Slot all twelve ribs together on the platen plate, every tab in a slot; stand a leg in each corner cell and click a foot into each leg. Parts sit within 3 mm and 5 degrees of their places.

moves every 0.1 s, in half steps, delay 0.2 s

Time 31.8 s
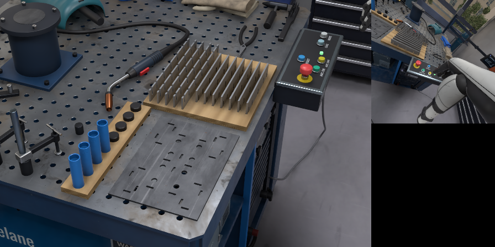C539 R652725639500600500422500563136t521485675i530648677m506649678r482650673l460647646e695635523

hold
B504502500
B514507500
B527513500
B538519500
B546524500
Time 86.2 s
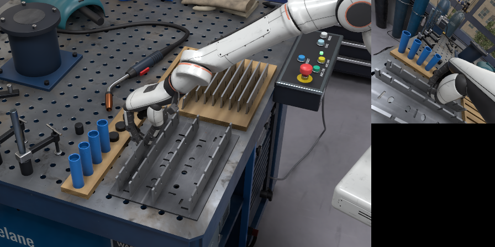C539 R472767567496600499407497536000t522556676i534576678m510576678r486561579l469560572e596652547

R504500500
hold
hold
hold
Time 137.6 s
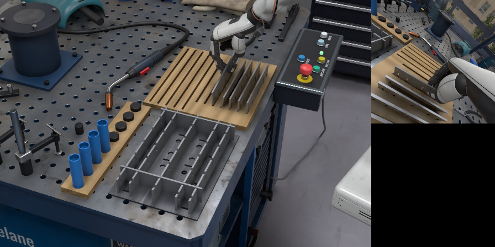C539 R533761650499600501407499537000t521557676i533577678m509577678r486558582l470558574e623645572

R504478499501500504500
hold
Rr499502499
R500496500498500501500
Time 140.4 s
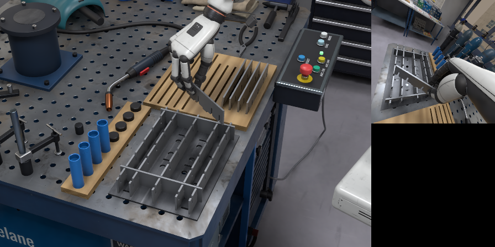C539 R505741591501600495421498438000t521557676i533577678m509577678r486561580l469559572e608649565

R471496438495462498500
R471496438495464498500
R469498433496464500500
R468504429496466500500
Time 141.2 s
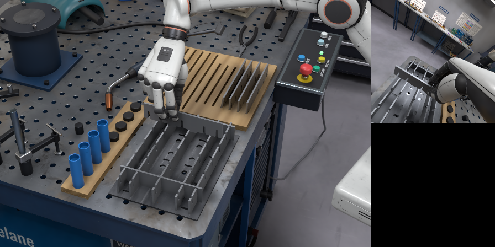C539 R491745562506600494461497408000t521557676i533577678m509577678r486561580l469559572e588663562

R505524502
R503514503
R503506501
R503502501
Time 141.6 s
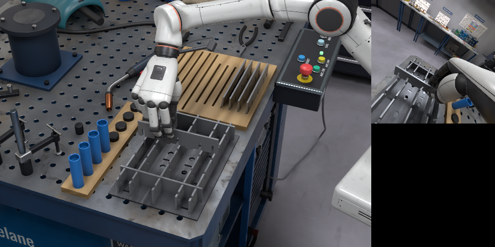C539 R489752559506600493463496407000t521557676i533577678m509577678r486561580l469559572e586664562

hold
hold
hold
hold
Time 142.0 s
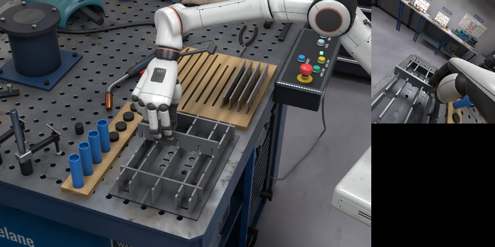C539 R489754559506600493463496407000t521557676i533577678m509577678r486561580l469559572e586664562

hold
R504496500499500498500
hold
R504494500
R504494500
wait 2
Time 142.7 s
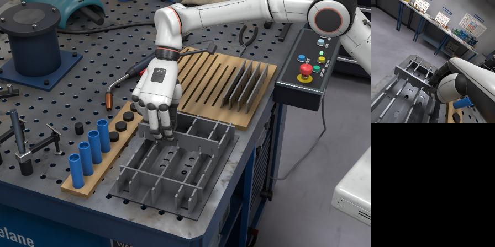C539 R489754559506600493463496407000t521557676i533577678m509577678r486561580l469559572e586664562

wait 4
R502496499501500502500
hold
R504494499501500502500
R502494499501500504500
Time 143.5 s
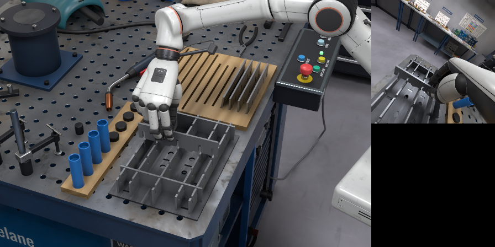C539 R489754559506600493463496407000t522557676i533577678m509577678r486561580l469559572e587664562

R502500499
R504508499
R504512500
R503512501
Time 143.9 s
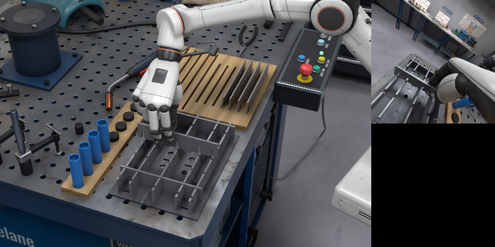C539 R489755558504600494463496407000t521557676i533577678m509577678r486561580l469559572e587663562

R503514501
R504518500
R504520500
R503518501
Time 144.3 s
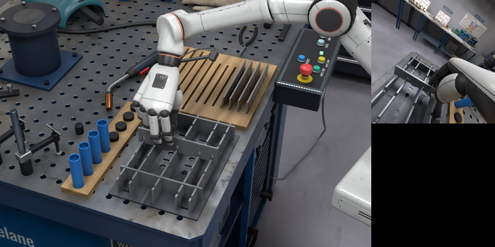C539 R489759559504600494463496407000t522557676i533577678m509577678r486561580l469559572e586665562

R503518501
R504518500
R504518500
R503516501
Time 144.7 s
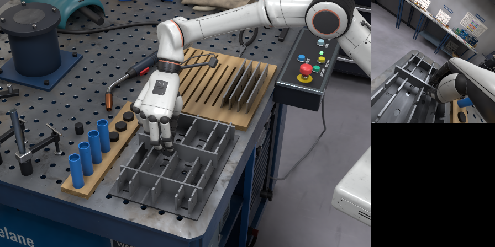C539 R489764558504600494463496407000t521557676i533577678m510577678r486561580l469559572e585666562

R503510501
R503506501
R504502500
R504500500
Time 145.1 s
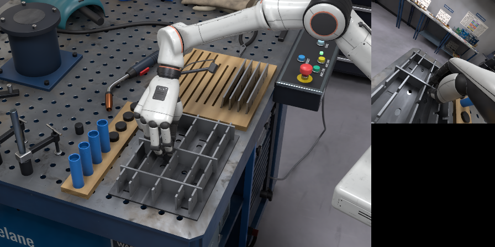C539 R489768559504600494463496407000t521557676i533577678m510577678r486561580l469559572e584667563

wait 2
R503500501t502515495i499492497m499493497
Rt501500500i500499500m500499500
Rt500499500i500501500m500501500
Rt500499500i499502500m500502500
Rt500499499i499502499m500502499
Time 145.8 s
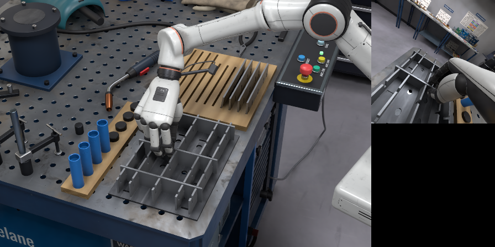C539 R489769559504600494463496407002t522555677i534578679m510578678r486561580l469559572e584668563

Rt500498500i500502500m500502500
Rt500496500i500503500m500503500
R503496501t500497500
R503490501m500501500r500499502l500499502
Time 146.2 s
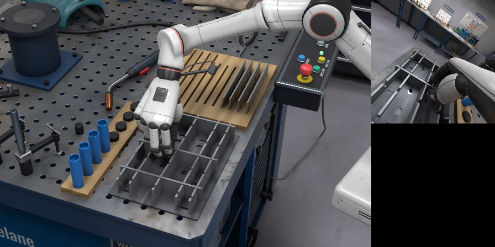C539 R489769559504600494463496407007t522553676i533581679m510581678r486561580l469559572e584668563

R503482501r500499505l501497508
R504468499i501500500r501495507l500499506
R504456499r501498509l500499504
R510446515502502499500r500500505l501498504
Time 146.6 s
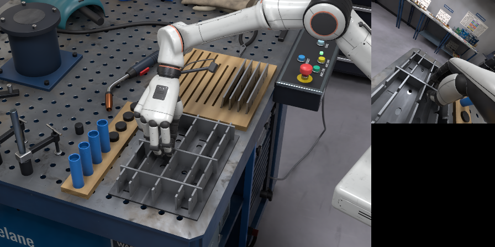C539 R489765559504600494463496407010t522551676i533582679m510582678r486559585l469557578e585666563

R524442540502508499500m499500500r499501505l502498504
R539454560500520500500l501498504
R543476567501530497500r500500503l500500502
R542490567501536497500r500499502l500501502
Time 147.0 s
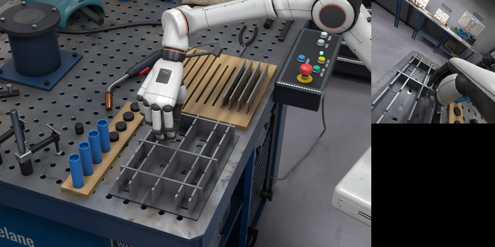C539 R493755566503600495456497410010t522551676i534582679m509582678r486558591l470555583e591660564

R538496564502536499500
R540498564504536499500
R539498562504536499500
R539496562504536499500
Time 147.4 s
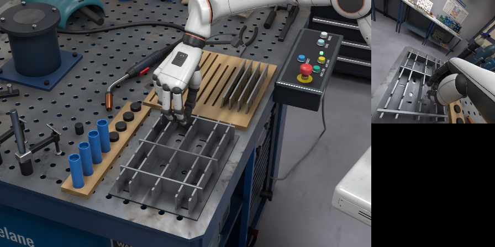C539 R501754581503600495433498426010t522551676i534582679m509582678r486557594l470556584e601653566

R540496564504538499500
R539498562504536499500
R539498562504536499500
R540498564504536499500
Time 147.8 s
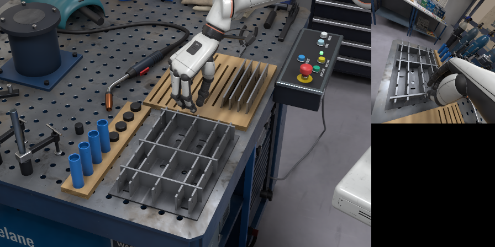C539 R509754594503600495415500447010t522551676i534582679m509582678r486557594l470556585e610648566

R539498562506536498500
R539498562506536498500
R539498562504538499500
R538498563504538499500
